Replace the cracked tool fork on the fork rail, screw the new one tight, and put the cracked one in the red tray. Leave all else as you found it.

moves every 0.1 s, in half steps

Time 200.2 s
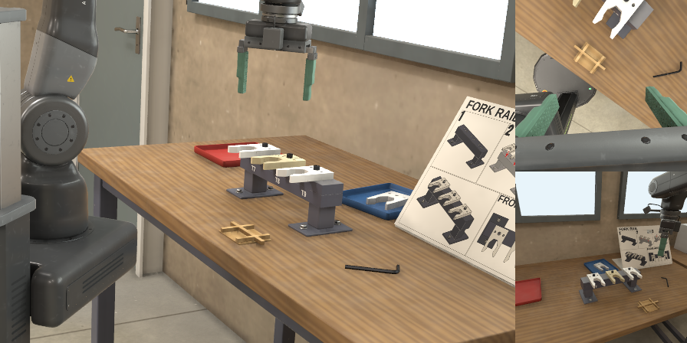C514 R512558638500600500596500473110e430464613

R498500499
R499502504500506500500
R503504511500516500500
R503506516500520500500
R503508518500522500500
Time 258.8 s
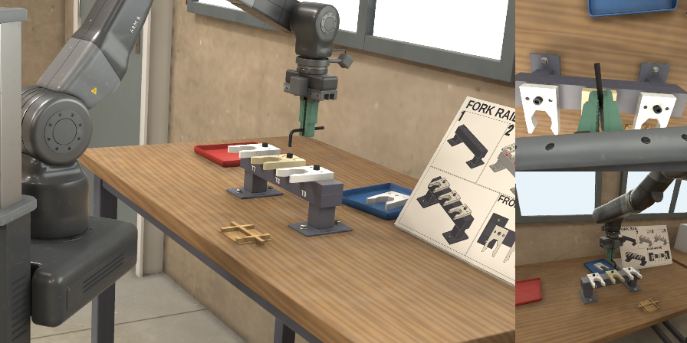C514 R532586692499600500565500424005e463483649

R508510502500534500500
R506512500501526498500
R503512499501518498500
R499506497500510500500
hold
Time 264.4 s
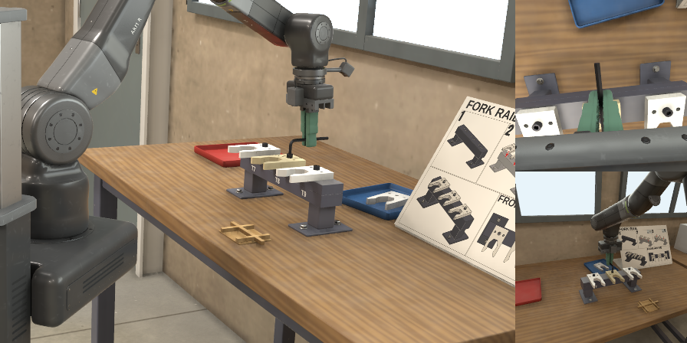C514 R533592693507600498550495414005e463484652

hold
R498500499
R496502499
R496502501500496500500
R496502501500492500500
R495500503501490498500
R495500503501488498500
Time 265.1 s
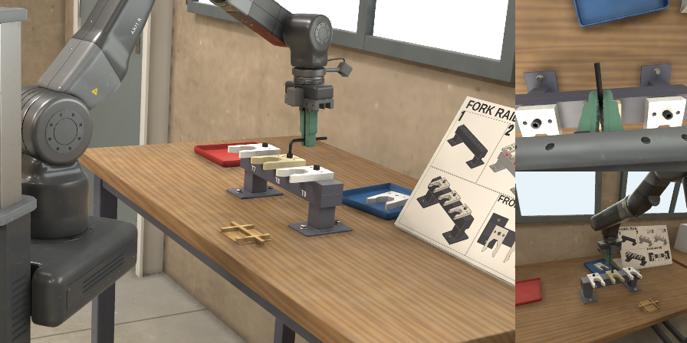C514 R533592693507600499555495417005e463484652

R495500503501486498500
R495500503500486500500
R495500503500484500500
R494500504500482500500
hold
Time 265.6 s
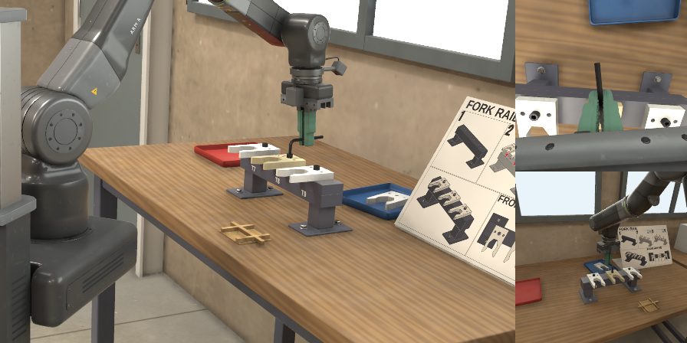C514 R532592695507600499566495425005e463484652

hold
hold
R496500501501494498500
R495500503501486498500
R493500502500484500500
R493500502502482501500
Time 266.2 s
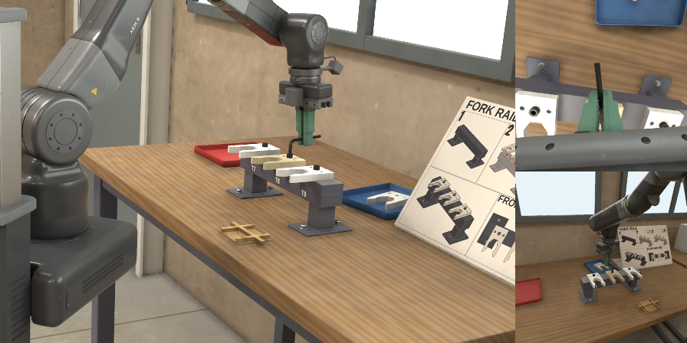C514 R532592695507600500571495430005e462484652

R493500502502482501500
R493500502500482500500
R493500502500482500500
R494500500501486498500
R496500499501492498500
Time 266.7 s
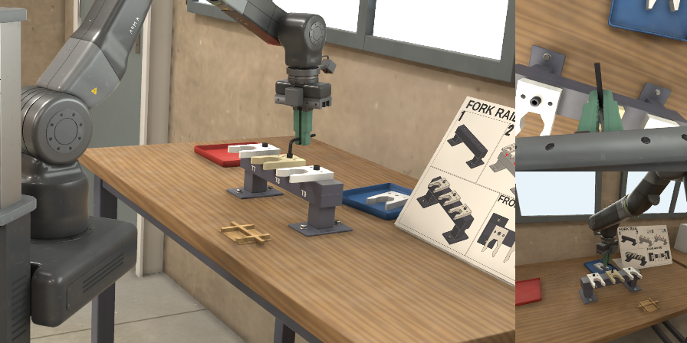C514 R530592697507600501582495443005e461484652

hold
hold
R496500499500492500500
R492500499500484500500
R489500501500476500500
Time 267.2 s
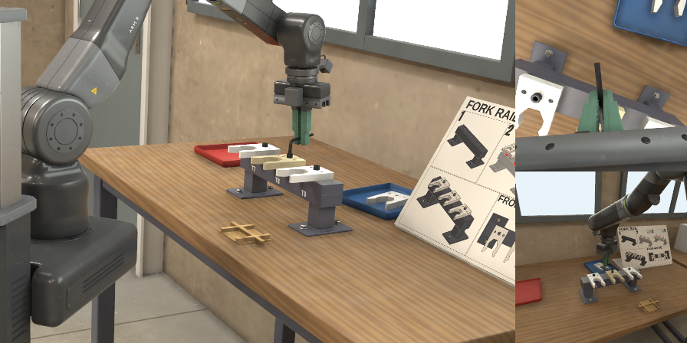C514 R530592697507600502586495449005e461483652

R487500502500470500500
R485500501500466500500
R484500503500464500500
R483500501500462500500
R483500501500462500500
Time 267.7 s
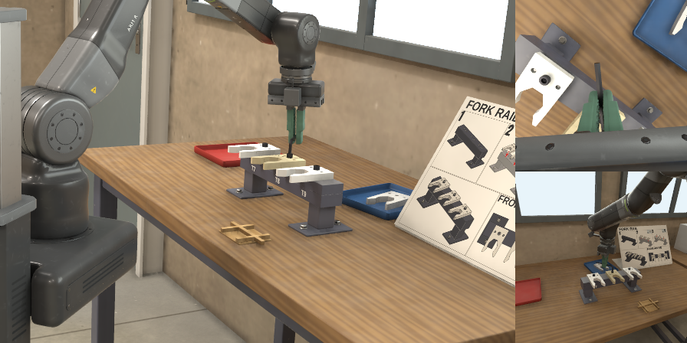C514 R527592698506600504597495475005e459482652

R484500499500462500500
R484500497500464500500
R486500498500464500500
R486500498498462499500
R487500496498462499500
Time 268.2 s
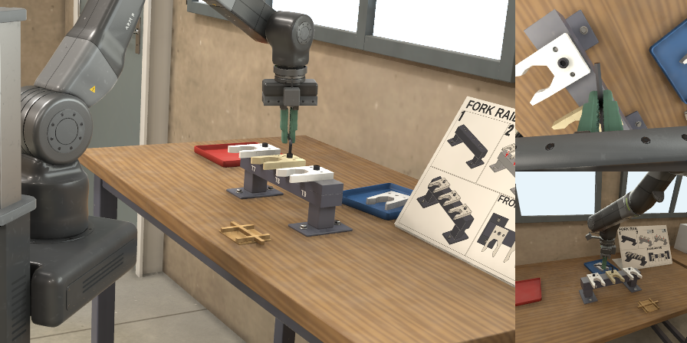C514 R523592699505600506599495509005e458481651

R485500495500464500500
R485498493500466500500
R487498494500468500500
R490498492500472500500
R492498493500478500500
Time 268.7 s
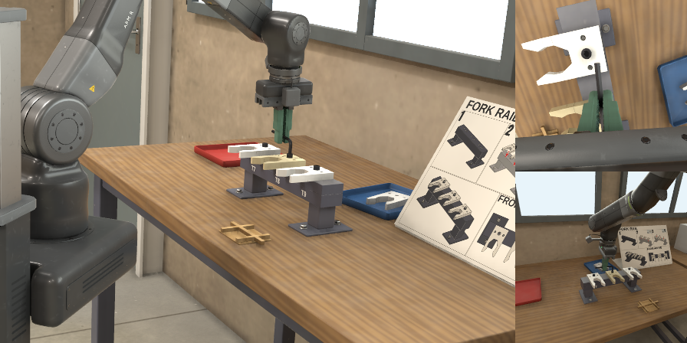C514 R519592698503600507591495540005e456480650

R494500494500486500500
R496500494500490500500
hold
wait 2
R499498497
R499494497
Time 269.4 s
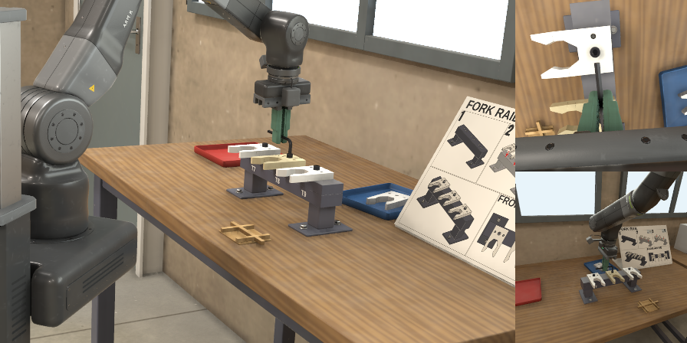C514 R518592698502600507587495550005e456480649

R499492497
R499488497
R499486497
R499486496
R496488486
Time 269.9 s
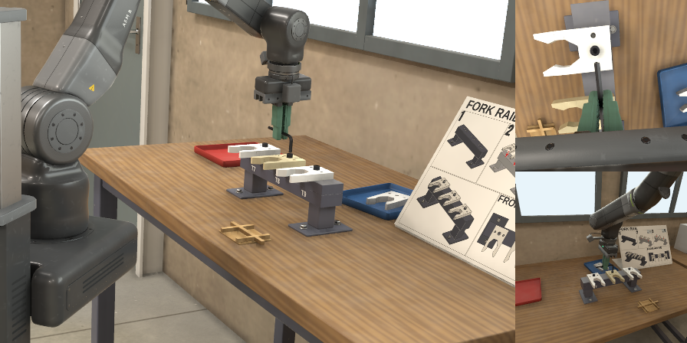C514 R518590697502600507587495550005e455479648

R495488475
R493490462
R493492456
R495494469
hold
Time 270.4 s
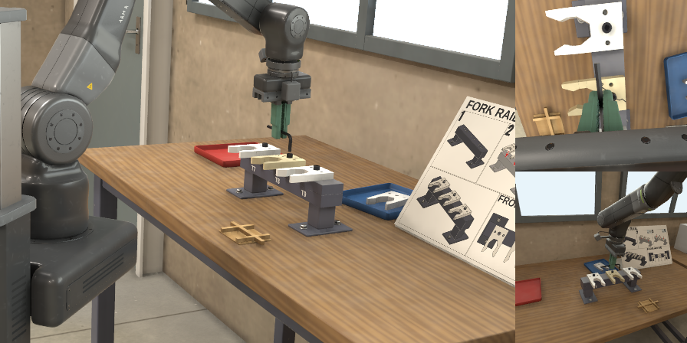C514 R518588689502600507587495550005e453476643

hold
hold
hold
R499498485
R500498466500498500500
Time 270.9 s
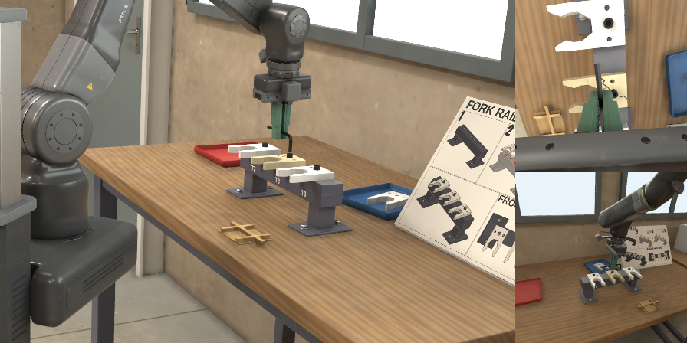C514 R518588687502600507587495550005e453476642

R505496447
R509496434
R512498426
R510502423498500499500
R510504430
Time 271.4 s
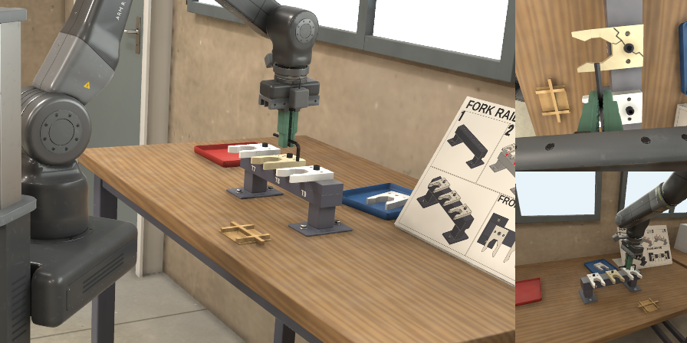C514 R521588668502600507586495550005e453473634

R512506439
R509516453
R507524466
R504532482
R500534494
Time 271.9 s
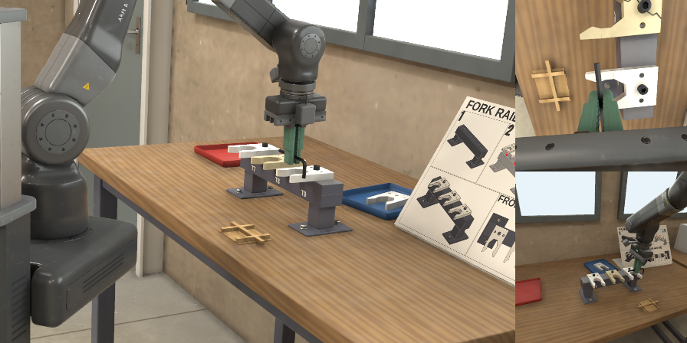C514 R524593659501600507586495551005e457474632

R498530499
R496526499
R498520499
R498512499
R498504499
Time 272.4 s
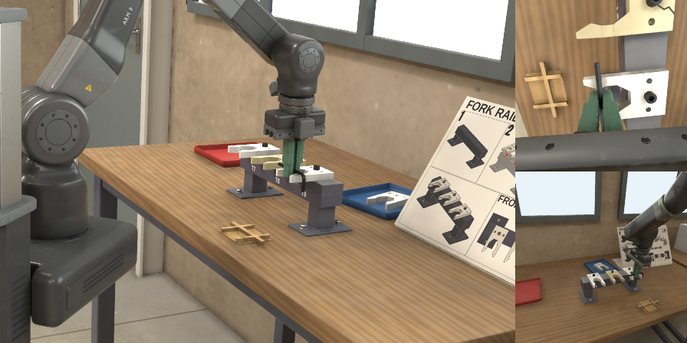C514 R524600659502600506586495550005e461476634

R498500499
hold
hold
R498500499500498500515
hold
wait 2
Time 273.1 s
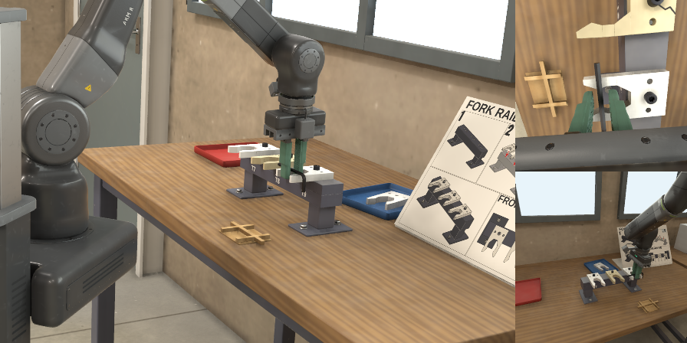C514 R524600659501600506586496551020e461476634

hold
hold
R496492499
R496484499
R497474497496504501500
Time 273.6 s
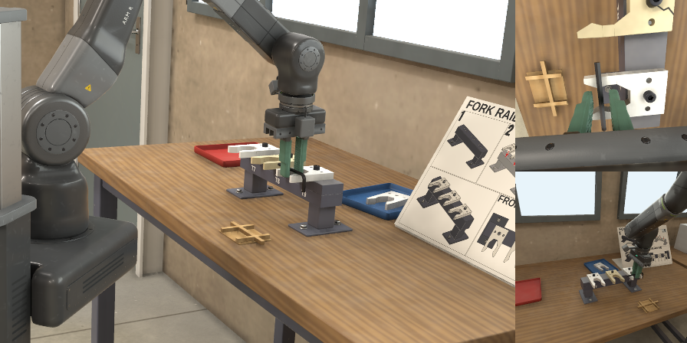C514 R524599659502600506586495551020e460475634

R497464497489508503500
R499468497489508503500
R498482499493504502500
hold
hold
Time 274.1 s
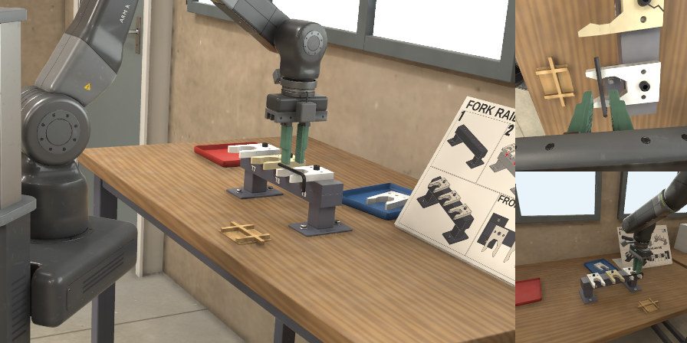C514 R524593658500600499588501547020e458474633

hold
hold
R497498503500520500500
R498496508500544500503
R498494512501566498500
R499494515501584498500
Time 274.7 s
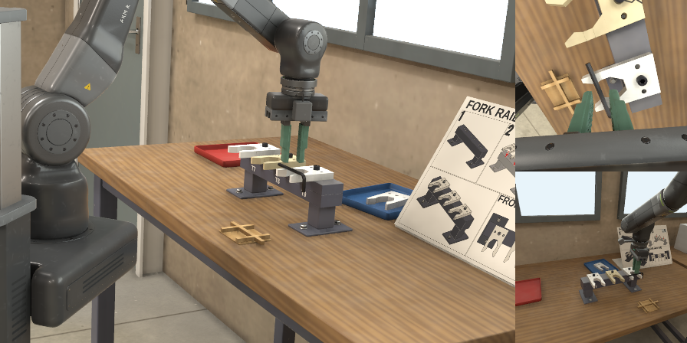C514 R524593660500600499598500519020e458475634

R498494518500592500500
R499494521500594500500
R499496523500596500500
R496496524500596500500
R498496525500594500500
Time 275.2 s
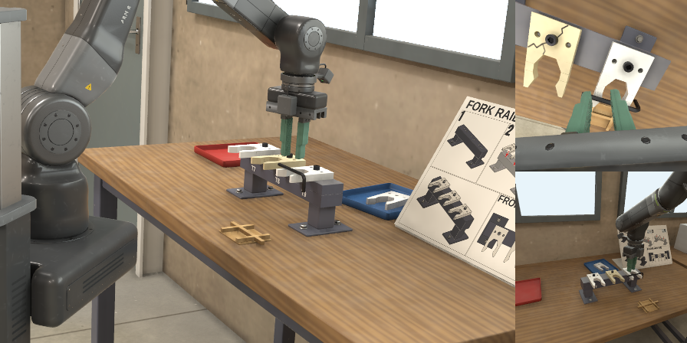C514 R524592665500600499582500443023e458475637

R499498523500594500500
R499500523500596500500
R498498525501596498500
R497498528501594498500
R496500530502594501500
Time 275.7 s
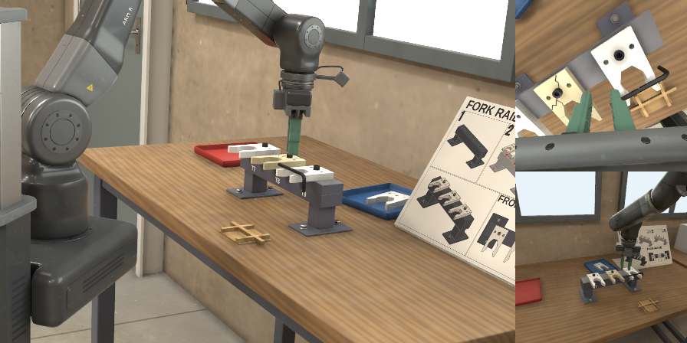C514 R524592673500600500497500400023e458477640

R498502533502594501500
R497502535500594500500
R497504535500596500500
R498504533501596498500
R497504528501594498500
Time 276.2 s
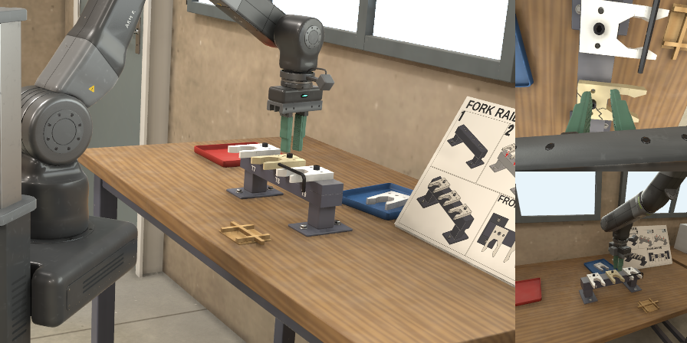C514 R524593683500600500420500440023e459479645

R496504526500594500500
R496504518500594500500
R498506512501596498500
R498510506501596498500
R499516504502592501500
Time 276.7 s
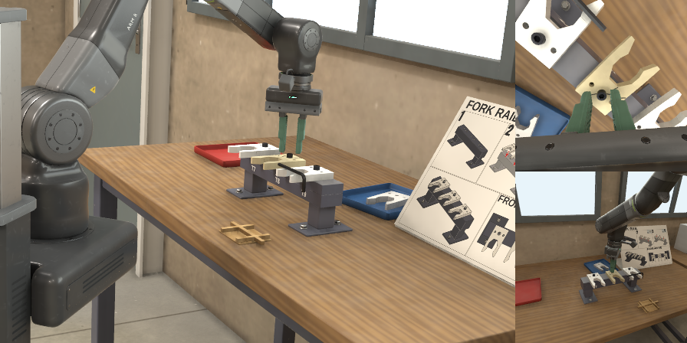C514 R523595688500600500403500525023e460481648

R500516500502574501500
R501510498500552500500
R499504496500526500500
hold
hold
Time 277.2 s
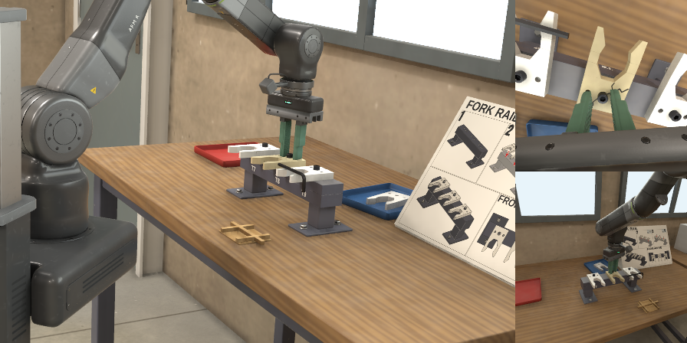C514 R524597688500600501422500562023e462482649

R497502497500500500500
hold
R497502497500498500500
R494502498500492500500
R492502498500484500500
R492502498500486500500
hold
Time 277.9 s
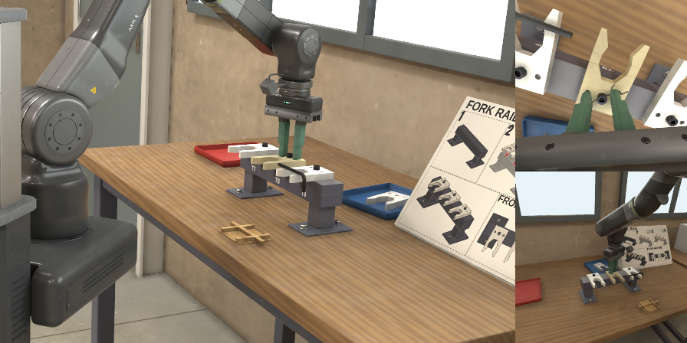C514 R524598688501600501417500556023e461482649

R496502499
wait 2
R498500499
R498498499
R498496499
hold
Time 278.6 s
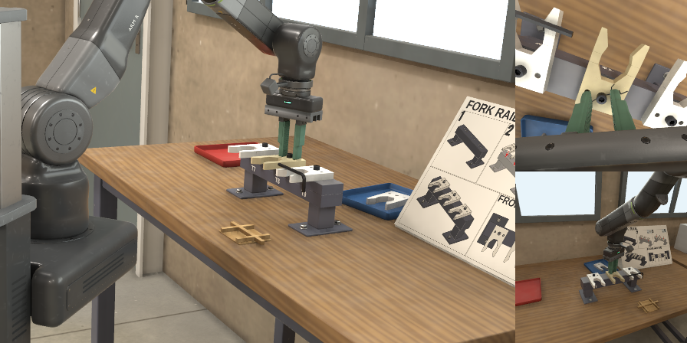C514 R524597688500600500417500556023e461482649

hold
hold
R498498499500500500477
hold
hold
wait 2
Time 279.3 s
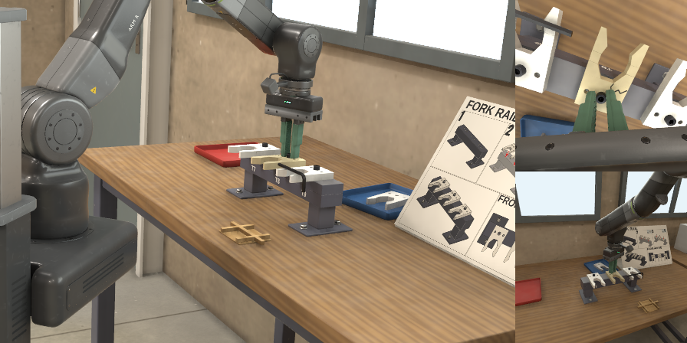C514 R524597688500600500417500556012e461482649

R499498497
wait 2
R499498497500488500500
R499498497500468500500
R499498497500442500500
R499498497500416500500
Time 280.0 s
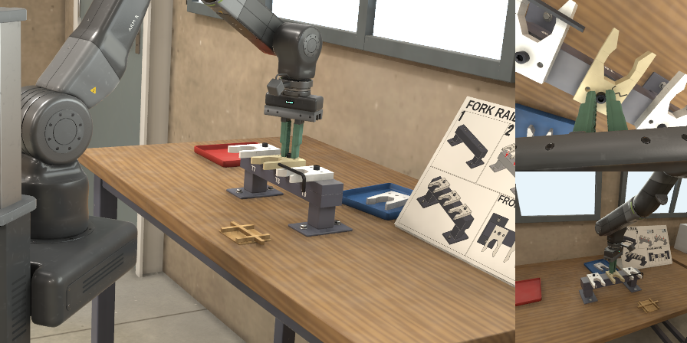C514 R523597688500600500409500541012e461482649

R499498497500400500500
R499498497500396500500
R499498497500396500500
R499498497500396500500
R499498496500396500500
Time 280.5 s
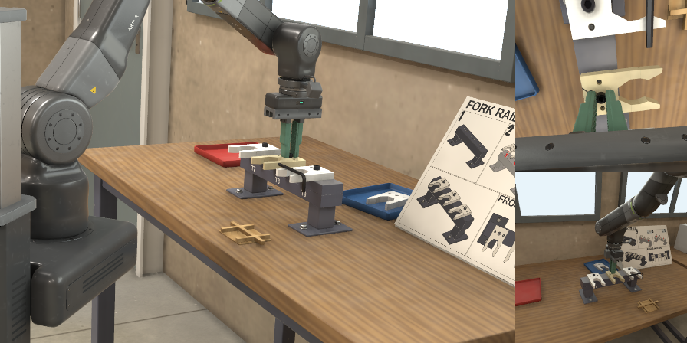C514 R523597688500600500412500452012e461482649

R499498496500394500500
R499498496501394498500
R501498496501396498500
R501498498500396500500
R501498498500396500500
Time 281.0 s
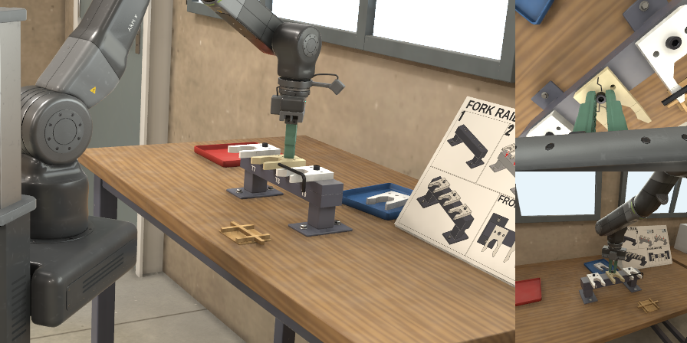C514 R523597687499600501491500400012e461482649

R501498498501396498500
R501498498501394498500
R501498498501394498500
R500498500501396498500
R500498500501396498500
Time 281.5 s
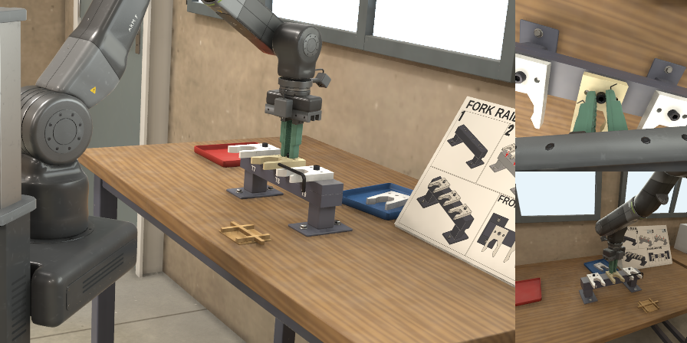C514 R523597687499600500578501437012e461482649

R500498500500396500500
R500498500500396500500
R500498500501396498500
R500498500501394498500
R500496500501396498500
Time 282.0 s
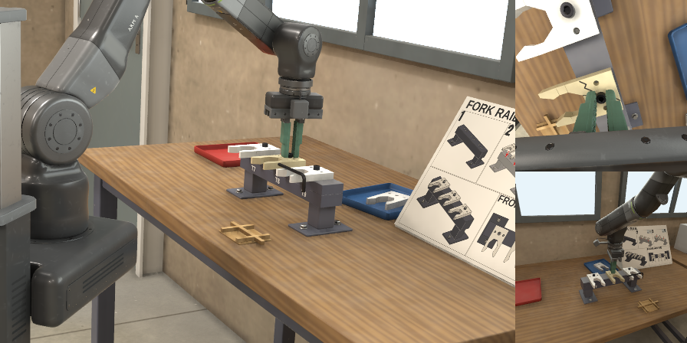C514 R524597687500600499592501539012e461482649

R500496500500396500500
R498496499500396500500
R498498499502398501500
R498498499502398501500
R498498499501396498500
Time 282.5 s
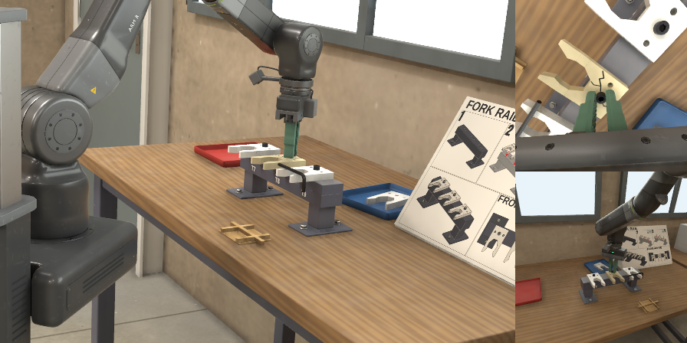C514 R524597688500600499520501598012e461482649

R498496499501396498500
R498496499500408500500
R496496499500430500500
R496496499500456500500
R496496499500480500500
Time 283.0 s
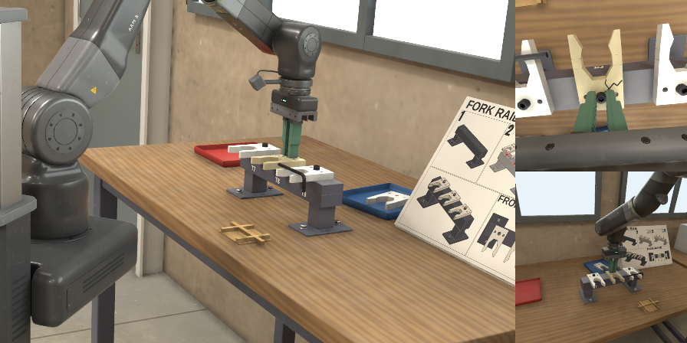C514 R524597688500600500448501586012e461482649

hold
hold
R496496499500500500514
R496496499500500500509
hold
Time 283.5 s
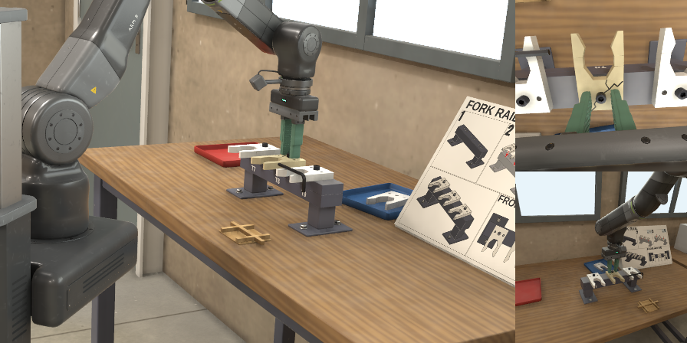C514 R524597688500600500446501584026e461482649

R498498499
hold
hold
R497498497502504501500
R497498497502522501500
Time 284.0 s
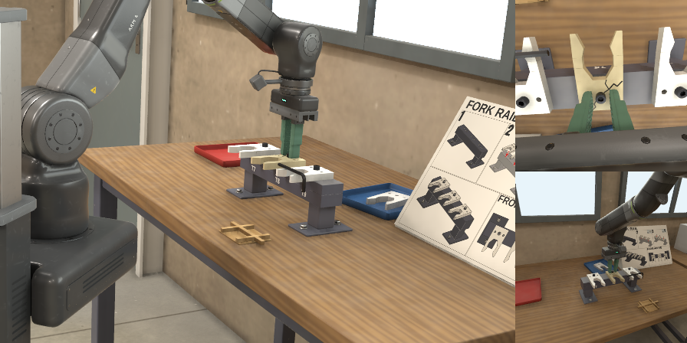C514 R524597688500600500447500585021e461482649

R499498497500546500500
R498498499498572499500
R498498499501592498500
R498498499501600498500
R497496497500604500500
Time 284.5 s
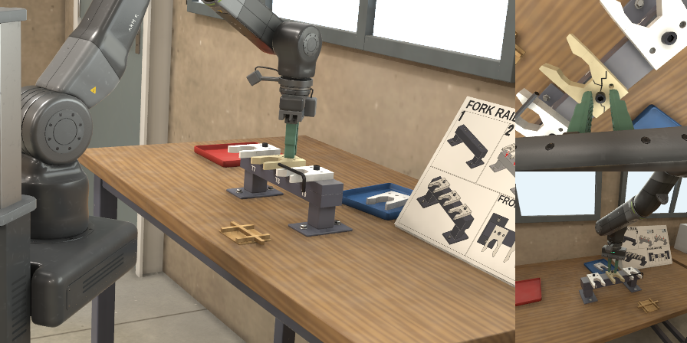C514 R524597688501600500524500597021e461482649

R497498497500604500500
R499498497500602500500
R498498499500602500500
R498498499500604500500
R496498499500604500500
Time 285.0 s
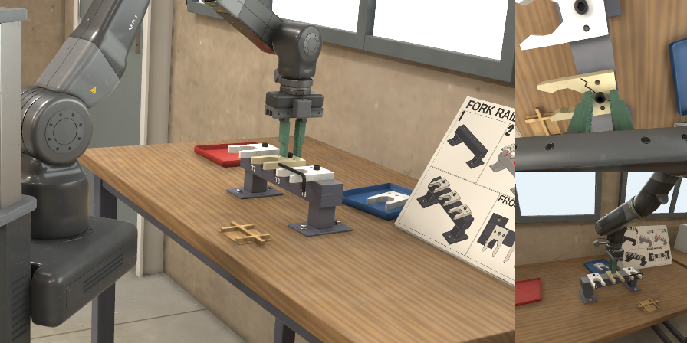C514 R524597688500600500594500534021e461482649

R497498497500604500500
R499498497500602500500
R498498499500602500500
R496498499500604500500
R496498499500604500500
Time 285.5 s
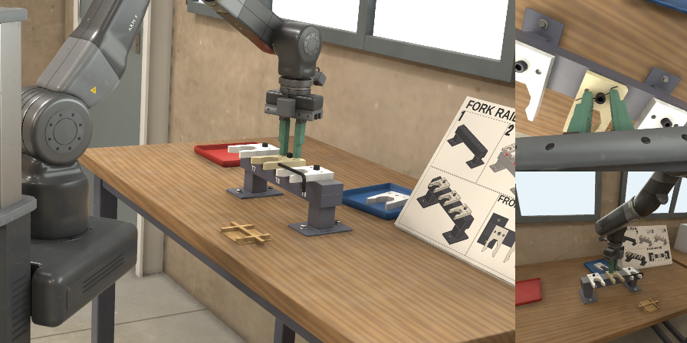C514 R524597687500600500586500449021e461482649

R498498499500602500500
R498498499500602500500
R498498499500604500500
R498498499500604500500
R497500497501602498500
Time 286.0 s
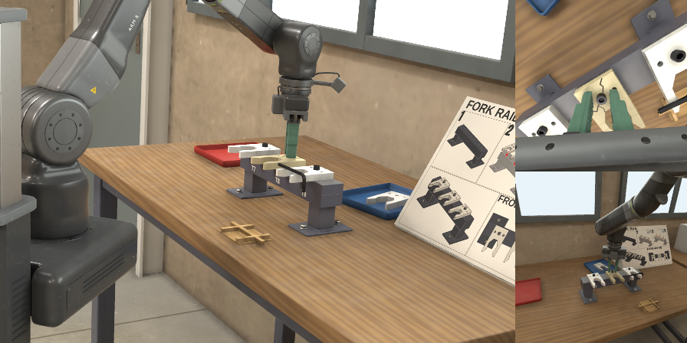C514 R524597688499600500496500400021e461482649

R497500497501602498500
R496498499500604500500
R498498499500604500500
R498498499500604500500
R498498499500602500500
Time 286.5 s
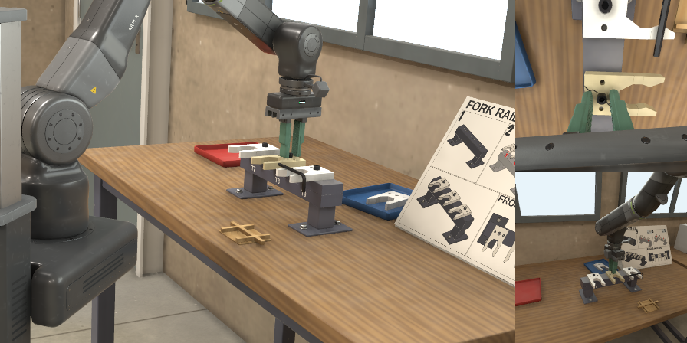C514 R523597688500600500421500439021e461482649

R496498499501602498500
R496498499501604498500
R496496499500604500500
R499496497500600500500
R499498497500580500500
